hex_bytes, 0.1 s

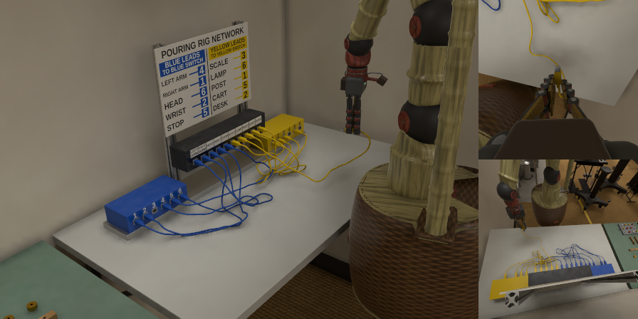R 340 669 1545, -1 100 -1, 39 1 92, 14. Base. Camera 864, -2 44 90, 100 6 0

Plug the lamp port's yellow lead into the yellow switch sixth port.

8188C3825803800860F0E800800800
